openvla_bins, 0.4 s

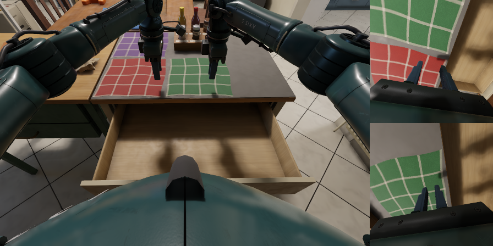R 96 -176 600, -1 62 78, 0 78 -62, 18. L -95 -181 597, 0 62 79, 1 79 -62, 44. Base. Head 0 52. Camera 1182, 0 -62 -79

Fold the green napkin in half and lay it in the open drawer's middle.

128 128 128 128 128 128 41 128 128 128 128 128 128 101 133 123 128 128 128
